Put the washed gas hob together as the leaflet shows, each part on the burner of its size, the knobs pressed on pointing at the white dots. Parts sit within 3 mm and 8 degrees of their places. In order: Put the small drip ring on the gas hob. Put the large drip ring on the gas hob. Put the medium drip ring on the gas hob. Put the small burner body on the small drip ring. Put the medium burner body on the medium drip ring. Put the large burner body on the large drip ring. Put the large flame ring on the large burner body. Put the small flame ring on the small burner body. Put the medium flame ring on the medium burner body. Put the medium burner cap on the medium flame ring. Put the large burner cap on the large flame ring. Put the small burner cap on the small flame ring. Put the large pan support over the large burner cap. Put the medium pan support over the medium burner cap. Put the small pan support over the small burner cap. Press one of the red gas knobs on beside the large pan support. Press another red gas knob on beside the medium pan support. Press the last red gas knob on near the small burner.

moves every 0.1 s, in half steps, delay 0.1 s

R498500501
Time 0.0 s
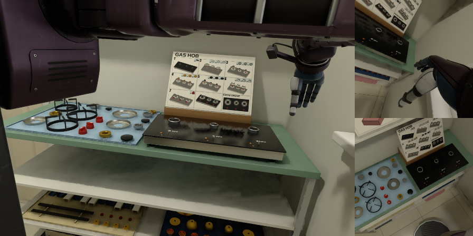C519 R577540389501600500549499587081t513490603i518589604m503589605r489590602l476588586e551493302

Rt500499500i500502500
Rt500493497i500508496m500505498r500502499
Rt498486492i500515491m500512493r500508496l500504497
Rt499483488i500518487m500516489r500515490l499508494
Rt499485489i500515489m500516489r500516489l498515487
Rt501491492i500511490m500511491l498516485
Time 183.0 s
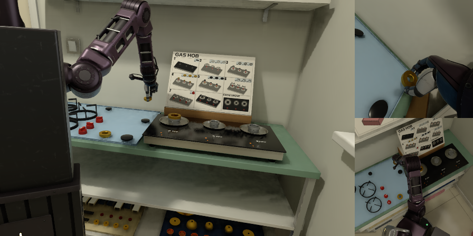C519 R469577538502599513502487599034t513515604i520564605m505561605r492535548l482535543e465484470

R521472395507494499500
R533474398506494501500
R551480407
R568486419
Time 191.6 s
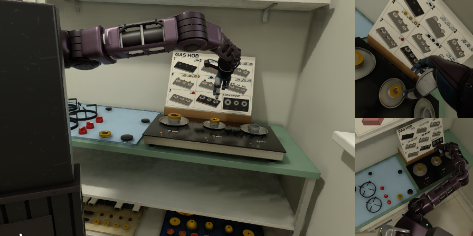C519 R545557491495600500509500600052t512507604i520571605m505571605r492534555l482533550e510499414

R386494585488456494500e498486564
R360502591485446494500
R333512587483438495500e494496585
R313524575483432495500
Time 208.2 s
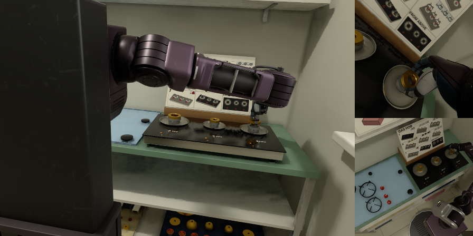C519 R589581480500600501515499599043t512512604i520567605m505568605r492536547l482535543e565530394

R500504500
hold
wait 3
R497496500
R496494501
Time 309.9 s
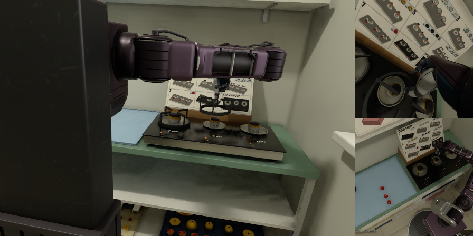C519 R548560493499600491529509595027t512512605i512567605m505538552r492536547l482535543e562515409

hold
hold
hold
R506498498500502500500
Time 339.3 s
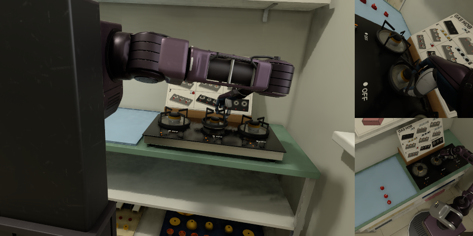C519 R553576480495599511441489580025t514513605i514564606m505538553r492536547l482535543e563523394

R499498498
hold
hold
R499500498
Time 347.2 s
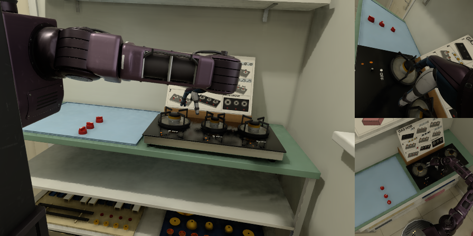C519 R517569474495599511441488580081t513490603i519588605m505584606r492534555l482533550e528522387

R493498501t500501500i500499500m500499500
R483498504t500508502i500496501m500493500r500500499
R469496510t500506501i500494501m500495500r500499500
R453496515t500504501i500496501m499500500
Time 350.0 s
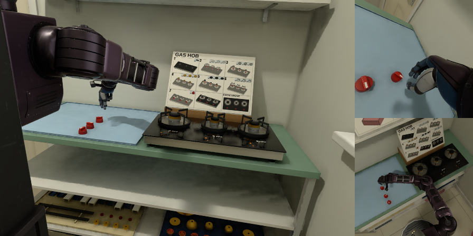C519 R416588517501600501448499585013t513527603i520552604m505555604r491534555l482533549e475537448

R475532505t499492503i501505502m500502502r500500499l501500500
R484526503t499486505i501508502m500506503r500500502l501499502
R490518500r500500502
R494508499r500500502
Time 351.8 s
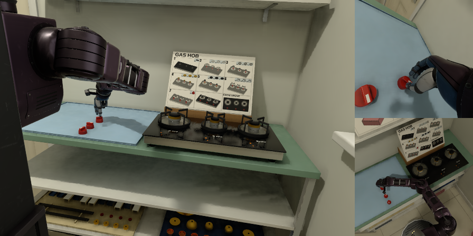C519 R410597518501600502448499585017t513525605i520555605m505554605r492534555l482532550e468541448

R497514497
R497514497
R497510497
R499506498
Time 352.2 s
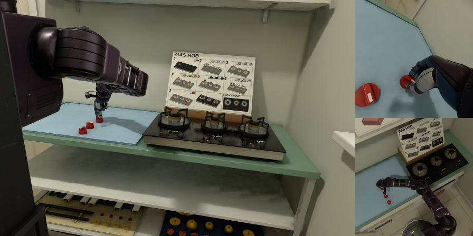C519 R410599518501600502448499585017t513525605i520555605m505554605r492534555l482532550e467542448

hold
hold
R499500498
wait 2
Rt500506500i500496500m500495500
hold
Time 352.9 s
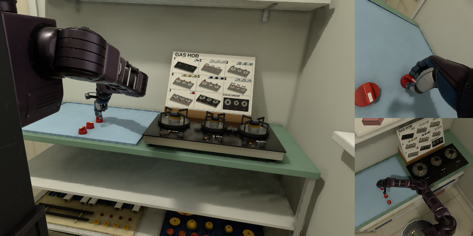C519 R410600518501600502448499585017t513525605i520554605m505554605r492534555l482532550e467543448

Rt500506500i500496500m500495500
Rt500501500i500496500m500499500
Rt500505499i500499500m500498499
Rt501510497i499497499m500496498r500500499l500501499
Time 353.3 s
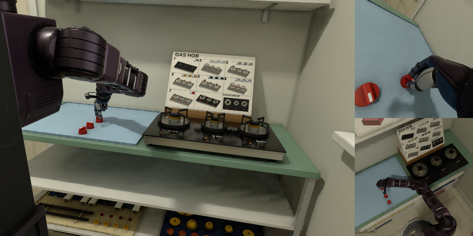C519 R410600518501600502448499585009t513529605i520550605m505550606r492534555l482532550e467542448

Rt501511497m500495498r500500498l500500498
Rt501511496i499495498m500494498r500500497
Rt501511496i499494498m500493497l500500498
R499498498t501512496i499493498r500500498l501500498
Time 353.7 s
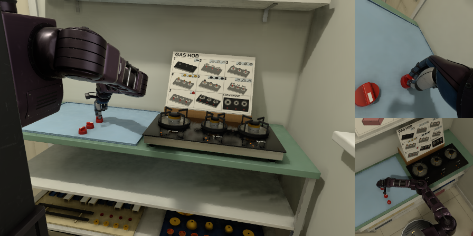C519 R410600518501600502448499585006t513531604i519550605m505550605r492534553l482533548e467543448

R500490497t501513495m499493497r500500498
R502480496t501514495i499493498m499492497r500500498l501501498
R507468489500498500500t501516494i499492497m499492496r500500498l500500498
R515458483500494500500
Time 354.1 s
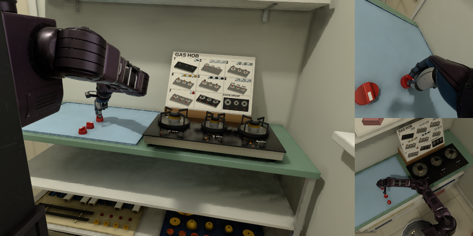C519 R411598518501600502448499585005t513531604i519550605m505549605r492534551l483533546e468542448

R527454473500490500500t501517493m499491496r500501498l500500498
R537452462500486500500
R550454451500482500500e580472478
R561454442500478500500
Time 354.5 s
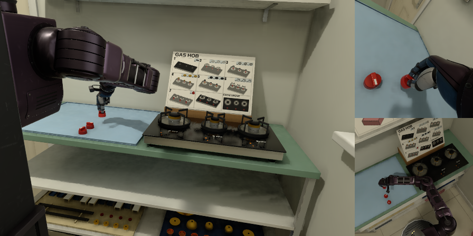C519 R417590512501600502442498582005t513531604i520549605m504549605r492534549l482533544e477539446

R571460435499474498500m500492496r500501499l500501499
R577464430497470500500
R579470426497466500500
R580472424498466501500
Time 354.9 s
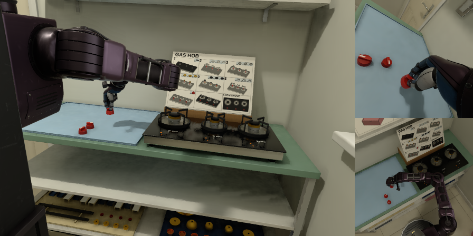C519 R430582500500600502429499570005t513532604i520549605m505549605r492535548l482534543e495534439

R583474425500466500500r499501499l500501500
R587478426499466498500
R588482431497466500500
R589486432497466500500
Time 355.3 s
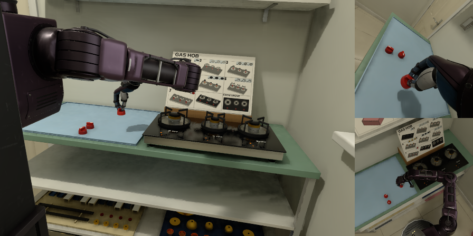C519 R447578485500600502415499553005t513532604i520549605m505549605r491536547l482535543e510531426

R592490435498468501500e550484425
R593492437500468500500
R595494443499472498500
R595496449497474500500
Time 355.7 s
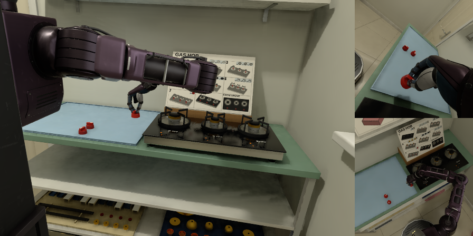C519 R465576473500600502406499534005t513532604i520549605m505549605r491536547l482535543e520528412

R592498458497478500500
R586502463498480501500
R578506470500484500500
R569508474500486500500
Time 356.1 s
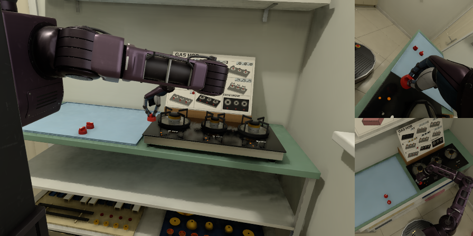C519 R482576465499600502402499521005t513532604i520549605m505549605r491536547l482535543e524526401

R559512480499490498500
R551514484499492498500
R541518487499494498500t500516493
R531518490
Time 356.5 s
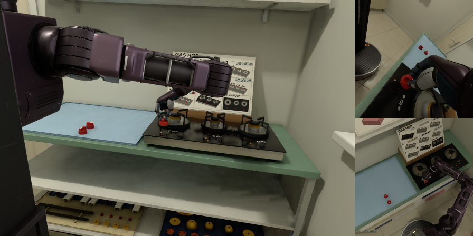C519 R494578461499600501401499514005t513532604i520549605m505549605r491536547l482535543e526526397

R521516494
R510514497500498500500
R503510497
hold
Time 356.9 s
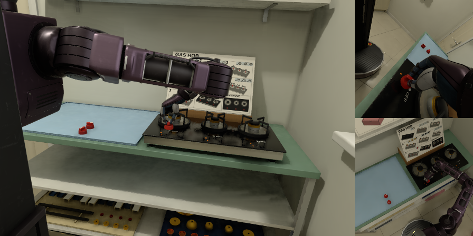C519 R498581460499600501401499512005t512531604i520549605m505549605r491536547l482535543e526527396

R497500500500500497500
hold
hold
hold
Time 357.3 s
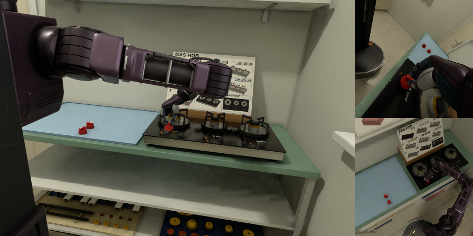C519 R498582460500600501401500512005t512531604i520549605m505549605r491536547l482535543e526527396

hold
hold
R498498501
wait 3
R496502498
R496504498
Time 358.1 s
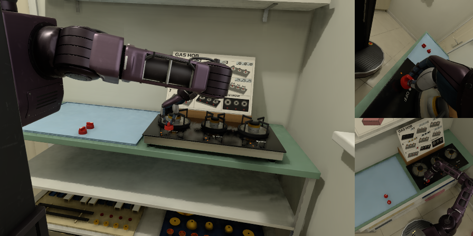C519 R498582460500600501401500512005t512531604i520549605m505549605r491536547l482535543e526527396

R496506498
R497508500
R497508500
R497508500
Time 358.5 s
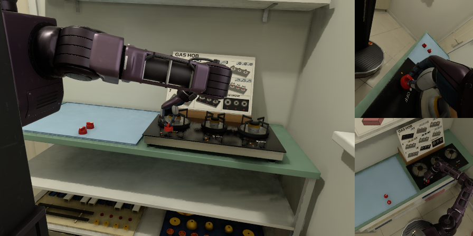C519 R498583460500600501401500512005t512531604i520549605m505549605r491536547l482535543e526528397

R499506498
R499506498
hold
hold
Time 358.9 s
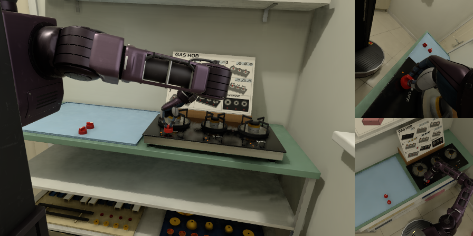C519 R498585460500600501401500512005t512531604i520549605m505549605r491536547l482535543e525528397

hold
R497502500
R497506500
R497508500
R497506500e500496503
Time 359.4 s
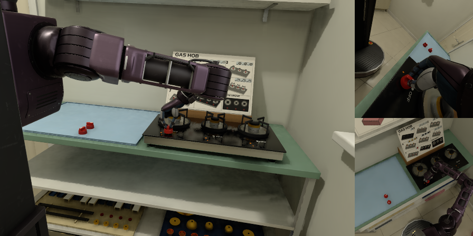C519 R498585460500600501401500512005t512531604i520549605m505549605r491536547l482535543e525528397

R497506500
R497506500
R496506498
R496506498
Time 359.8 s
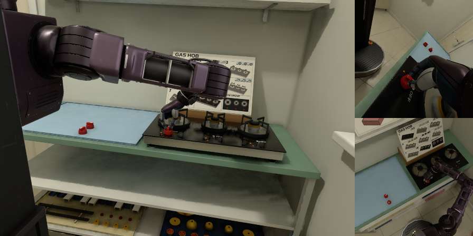C519 R498586460500600502401500512005t512531604i519549605m505548605r491536547l482535543e525528397

R496508498
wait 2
R497510500
R497514500
R497516500
hold
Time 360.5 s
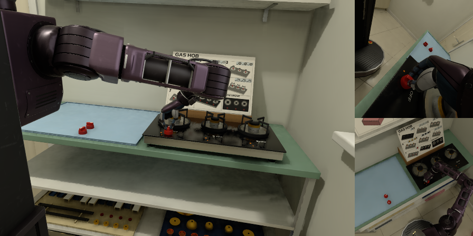C519 R498587460500600502401500512005t512531604i519549605m505548605r491536547l482535543e525528397

R497518500498500501500
Rt502518494
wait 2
R496516498
R496510498
R496506498
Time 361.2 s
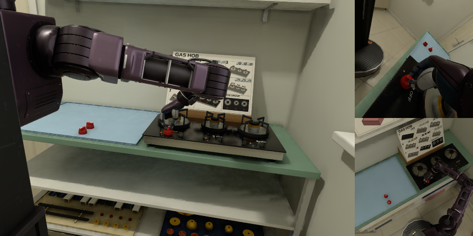C519 R498587460500600502401500513005t512531604i519549605m505548605r491536547l482535543e525528397

R496502498
R494498499
R494496499
R494494499
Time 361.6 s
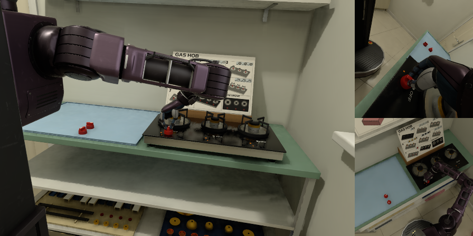C519 R498586460500600501401499513005t512531605i519549605m505548605r491536547l482535543e525528397

R496492498
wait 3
Rt501509497i499496499m500496498
R496496498t500500499i500499500m500499500
Rt500498500i500502500m500502500
Rt500496500i500504500m500504500
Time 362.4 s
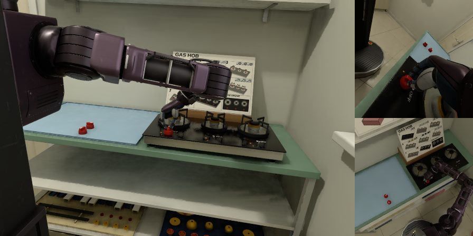C519 R498586460499600501401499512007t512529605i519549605m505549605r491536547l482535543e525528397

R499496498t500494500i500507500m500507500r500500501l500500501
R499492498i500504500m500505500r500500503l500500503
R499484498t500497500r500499503l500499503
R499474498r500498505l501498505
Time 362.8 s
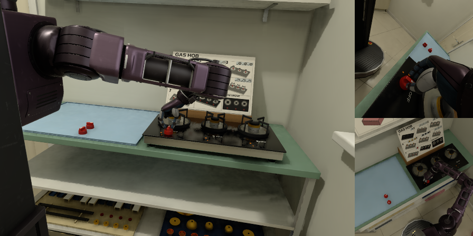C519 R498585460499600501401499512019t512523605i519555605m505555605r491536549l481535545e525528397

R497466500m501500500r500498504
R497464500r500500503l500500502
R497476500r500500502l500500501
Rl500500501
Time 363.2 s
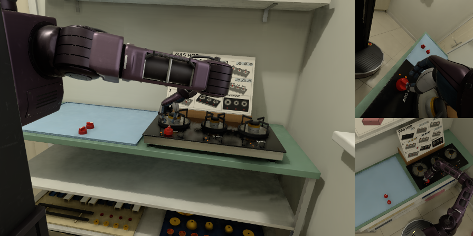C519 R498579460499600501401499512019t512523605i519555605m505555605r491534554l482534549e526526396

hold
Rr500500501
hold
R490498500
R478496502
R464494506
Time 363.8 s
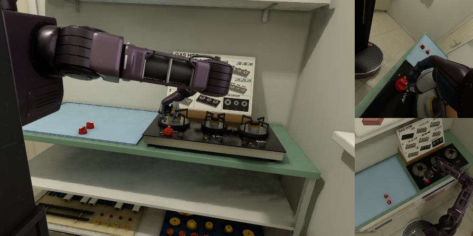C519 R497578460499600501401499512019t512523605i519555605m506555605r491534555l482533550e526526396

R451492509
R436492511500502500500
R422492512500504500500e495500519
R407496516500506500500
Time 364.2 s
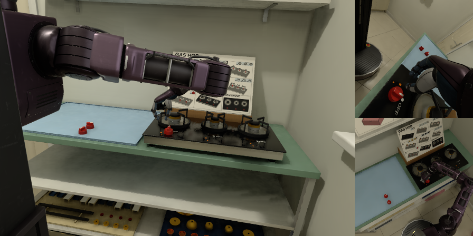C519 R489577462499600501401499513019t512523605i519555605m506555605r491534555l482533550e525526398

R396498521500508500500
R392502523501508502500
R391504522501510502500
R391506522501510502500e472510554
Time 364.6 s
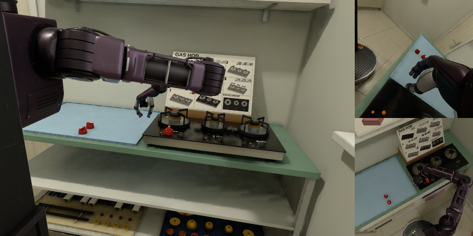C519 R471577466500600501402500517019t512523605i519555605m506555605r491534555l482533550e523528406

R388506524500510500500
R387510525500510500500
R385512524500510500500
R386516521503510500500
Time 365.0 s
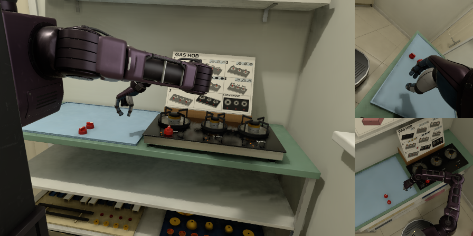C519 R450579470500600501403500524019t512523605i519555605m506555605r491534555l482533550e516530418

R387518523503508500500e441514566
R393520520501508502500
R400522520500508500500
R407526516
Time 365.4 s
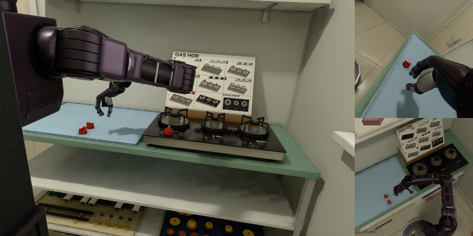C519 R429582475500600501404499529019t512523605i519555605m506555605r491534555l482533550e504533431

R418526513503506500500
R429528508
R439530508503504500500
R451532506500502500500
